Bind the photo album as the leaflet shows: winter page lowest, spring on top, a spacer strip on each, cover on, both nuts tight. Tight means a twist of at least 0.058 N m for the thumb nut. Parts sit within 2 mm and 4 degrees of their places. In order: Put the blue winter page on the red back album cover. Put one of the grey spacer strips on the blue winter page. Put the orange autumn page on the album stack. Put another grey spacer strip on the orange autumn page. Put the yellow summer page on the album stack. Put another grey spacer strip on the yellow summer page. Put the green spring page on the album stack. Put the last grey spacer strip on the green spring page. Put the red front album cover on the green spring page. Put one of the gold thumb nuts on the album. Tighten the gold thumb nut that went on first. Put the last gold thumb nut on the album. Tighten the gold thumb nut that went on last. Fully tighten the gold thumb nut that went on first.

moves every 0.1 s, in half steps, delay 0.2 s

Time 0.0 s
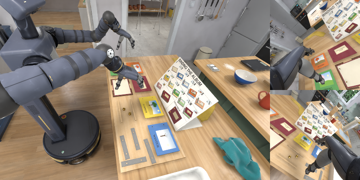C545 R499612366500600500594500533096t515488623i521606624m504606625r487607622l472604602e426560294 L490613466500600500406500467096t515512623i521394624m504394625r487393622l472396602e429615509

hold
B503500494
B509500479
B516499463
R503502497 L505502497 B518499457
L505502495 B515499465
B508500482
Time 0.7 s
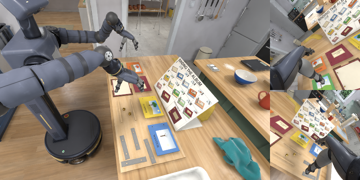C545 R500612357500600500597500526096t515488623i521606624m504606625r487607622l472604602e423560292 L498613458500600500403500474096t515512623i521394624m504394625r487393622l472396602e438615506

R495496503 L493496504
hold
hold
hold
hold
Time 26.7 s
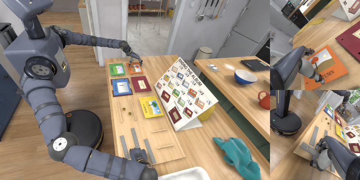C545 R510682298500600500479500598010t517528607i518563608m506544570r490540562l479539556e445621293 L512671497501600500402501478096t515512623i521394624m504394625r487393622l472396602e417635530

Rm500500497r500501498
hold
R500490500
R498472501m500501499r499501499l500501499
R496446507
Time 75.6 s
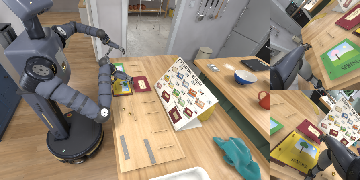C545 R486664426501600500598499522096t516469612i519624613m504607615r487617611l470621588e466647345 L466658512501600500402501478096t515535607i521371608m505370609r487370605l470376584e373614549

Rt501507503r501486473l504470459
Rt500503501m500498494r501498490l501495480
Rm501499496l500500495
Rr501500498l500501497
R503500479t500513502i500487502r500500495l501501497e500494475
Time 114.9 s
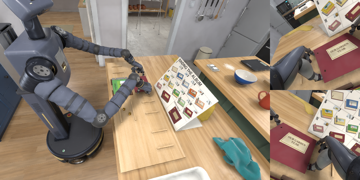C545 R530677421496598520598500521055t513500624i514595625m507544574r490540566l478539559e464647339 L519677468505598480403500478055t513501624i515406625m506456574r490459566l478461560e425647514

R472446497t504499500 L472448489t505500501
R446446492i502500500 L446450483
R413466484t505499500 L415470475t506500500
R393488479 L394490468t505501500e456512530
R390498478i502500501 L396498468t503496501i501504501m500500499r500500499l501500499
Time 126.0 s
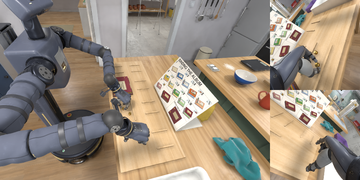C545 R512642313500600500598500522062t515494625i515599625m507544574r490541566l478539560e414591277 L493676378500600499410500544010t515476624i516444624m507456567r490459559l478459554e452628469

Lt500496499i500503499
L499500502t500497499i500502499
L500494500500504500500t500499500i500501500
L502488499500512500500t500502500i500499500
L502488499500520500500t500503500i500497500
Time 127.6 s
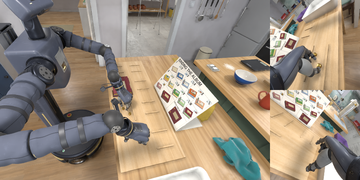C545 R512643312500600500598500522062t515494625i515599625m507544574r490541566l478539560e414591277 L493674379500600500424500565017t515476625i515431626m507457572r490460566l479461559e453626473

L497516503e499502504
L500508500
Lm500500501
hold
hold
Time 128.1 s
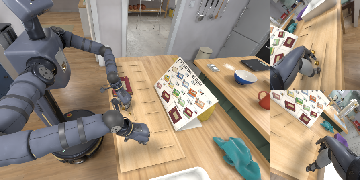C545 R512643312500600500598500522062t515494625i515599625m507544574r490541566l478539560e414591277 L492677380500600500424500565017t515476625i515431626m506457574r490460566l479461559e452627474

Lt500494500i500505500
hold
Lt500494500i500506500
Lt500495500i501507500
Lt500495500i501507500
Lt500495500i501507500
Lt500498499i500504499
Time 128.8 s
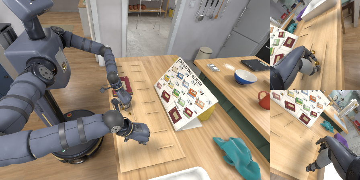C545 R512643312500600500598500522062t515494625i515599625m507544574r490541566l478539560e414591277 L492677380500600500424500565006t515468625i516437626m506457574r490460566l479461559e452627474

Lt500494498i501508497m500500499r500500499l500500499
Li501508497m500500497r500500497l500500497
Lt500492498i501508498
Lm500500497r500500497
L500496500m500500497r500500497l501499498
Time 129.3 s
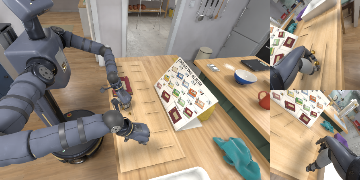C545 R512643312500600500598500522062t515494625i515599625m507544574r490541566l478539560e414591277 L492677380500600500424500565005t515468625i516440626m506456573r491460564l479461557e452627474

L500476500t501493498m500500497
L502450506500498500500
L500432525500490500500m500500497r499499498l500499498
L498432548500476500500
L497458575500456500500
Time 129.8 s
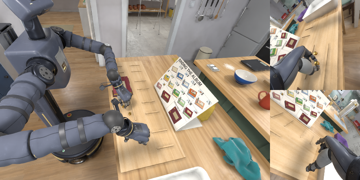C545 R512643312500600500598500522062t515494625i515599625m507544574r490541566l478539560e414591277 L492669382500600500422500563005t515468625i515440626m506456569r490460561l479460555e453623476

L501486595500440500500e492496554
L500500599500432500500e490500548
L497500596500430500500e490502540
L495502590501430502500
L499502587501430502500
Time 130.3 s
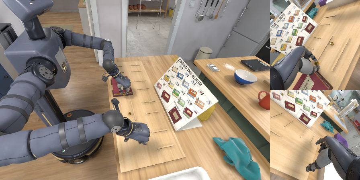C545 R512643313500600500598500522062t515494625i515599625m507544574r490541566l478539560e414591277 L492663405501600499401501516005t515468625i515440626m506456567r490459559l479459553e451622489

L498502585502430501500
L498502583502430501500e498492515
L496502584502430501500e503462520
L498500592502430499500e503446526
L500500601502432499500e499440533
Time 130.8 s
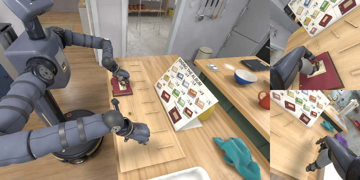C545 R512643312500600500598500522062t515494625i515599625m507544574r490541566l478539560e414591277 L491663427500600499411500454005t515468625i515440626m506456567r490459559l479459553e450620495

L499502606501436502500e492440541
L499504598501450502500e488446540
L498508579501466502500e486450539
L497518551501484502500e491464521
L496522524e496476509
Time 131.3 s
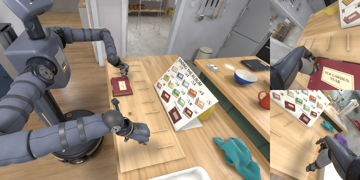C545 R512642313500600500598500522062t515494625i515599625m507544574r490541566l478539560e414591277 L491664451500600500442500418005t515468625i515440626m506456567r490459559l479459553e448608504

L498516509
L501506502500500500500
hold
hold
hold
L498502494
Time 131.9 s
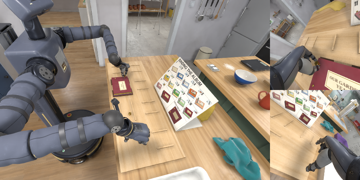C545 R512643312500600500598500522062t515494625i515599625m507544574r490541566l478539560e414591277 L490667456500600500446500416005t515468625i515440626m506456567r490459559l479459553e447603507

L499504490
L500506492
L499506498
L500508500
L500508500
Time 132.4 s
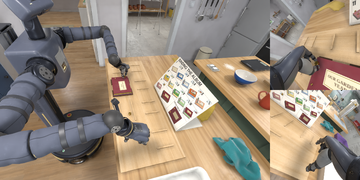C545 R512643312500600500598500522062t515494625i515599625m507544574r490541566l478539560e414591277 L490668454500600500446500416005t515468625i515440626m506456567r490459559l479459553e447604506

L500508500
L500500500
hold
hold
hold
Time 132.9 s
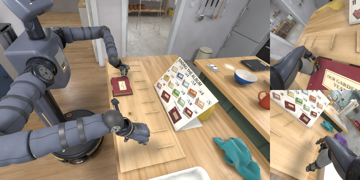C545 R512643312500600500598500522062t515494625i515599625m507544574r490541566l478539560e414591277 L490669454500600500446500416004t515467624i515440626m506456567r490459559l479459553e447604506

hold
hold
L500496500
L500494500e503484495
hold
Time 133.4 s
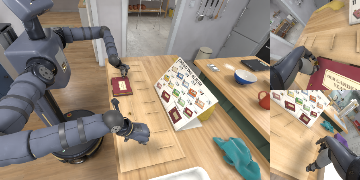C545 R512643312500600500598500522062t515494625i515599625m507544574r490541566l478539560e414591277 L490669454500600500446500416004t515467624i515440626m506456567r490459559l479459553e447604506

hold
hold
hold
L498494501
L498490499
hold
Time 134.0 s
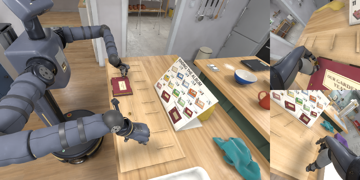C545 R512643313500600500598500522062t515494625i515599625m507544574r490541566l478539560e414591277 L490668454500600500446500416004t515467624i515440626m506456567r490459559l479459553e447602506

L500498500
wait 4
L499502502
L499504502
L499506502
L498508501
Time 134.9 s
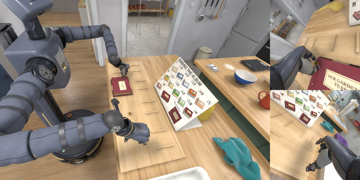C545 R512643312500600500598500522062t515494625i515599625m507544574r490541566l478539560e414591277 L490667454500600500446500416004t515467624i515440626m506456567r490459559l479459553e447602506

L498508501
L500506500
L500506500
L500506500
L500500500
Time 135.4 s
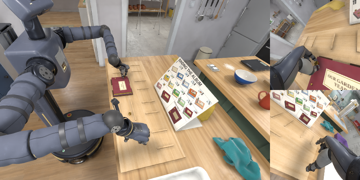C545 R512643312500600500598500522062t515494625i515599625m507544574r490541566l478539560e414591277 L490669454500600500446500416004t515467624i515440626m506456567r490459559l479459553e447603506

hold
hold
hold
hold
hold
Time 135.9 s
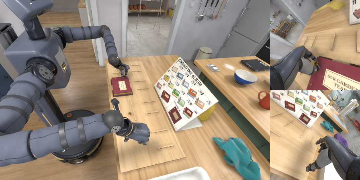C545 R512643312500600500598500522062t515494625i515599625m507544574r490541566l478539560e414591277 L490669454500600500446500416004t515467624i515440626m506456567r490459559l479459553e447603506

L500496500
L500494500
hold
hold
hold
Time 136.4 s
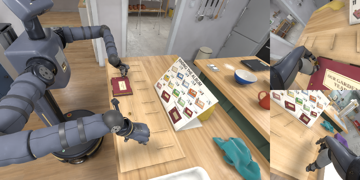C545 R512643312500600500598500522062t515494625i515599625m507544574r490541566l478539560e414591277 L490668454500600500446500416004t515467624i515440626m506456567r490459559l479459553e447603506

L501494502
L501490502t502493499r500499499
hold
hold
hold
hold
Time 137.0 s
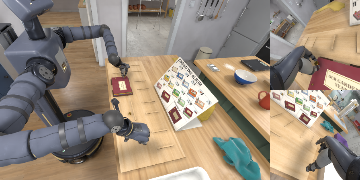C545 R512643312500600500598500522062t515494625i515599625m507544574r490541566l478539560e414591277 L490667454500600500446500416004t516468625i515440626m506456567r490458559l479459553e447602506

L498502501
L496504501
L496506501
L498506501
L500506500
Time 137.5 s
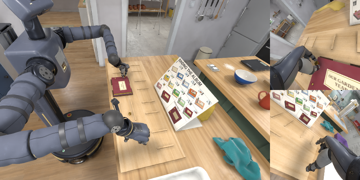C545 R512643312500600500598500522062t515494625i515599625m507544574r490541566l478539560e414591277 L490668454500600500446500416004t516468625i515440626m506456567r490458559l479459553e447603506

L501506498
L499506498t500493498
L500506500
L500500500
hold
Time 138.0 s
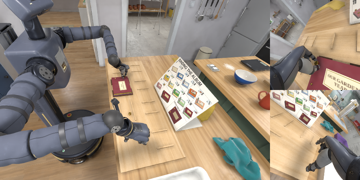C545 R512643312500600500598500522062t515494625i515599625m507544574r490541566l478539560e414591277 L490669454500600500446500416004t516467625i515440626m506456567r490458559l479459553e447603506

L500500500
hold
hold
hold
hold
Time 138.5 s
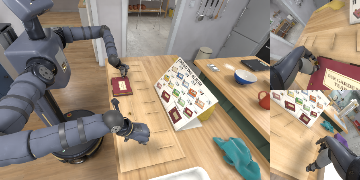C545 R512643312500600500598500522062t515494625i515599625m507544574r490541566l478539560e414591277 L490669454500600500446500416004t516467625i515440626m506456567r490458559l479459553e447603506

L500498500
L498494501
hold
hold
hold
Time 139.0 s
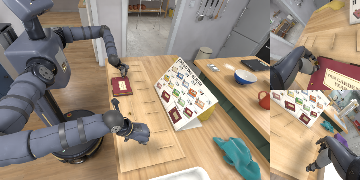C545 R512643312500600500598500522062t515494625i515599625m507544574r490541566l478539560e414591277 L489668454500600500446500416004t516467625i515440626m506456567r490458559l479459553e447603506

L502496501
L502492501t499493498
hold
hold
hold
hold
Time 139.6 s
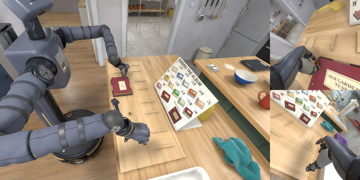C545 R512643312500600500598500522062t515494625i515599625m507544574r490541566l478539560e414591277 L490667454500600500446500416004t515467625i515440626m506456567r490458559l479459553e447603506

L501504498
L501506498
L501506498
L502506499
L500508500
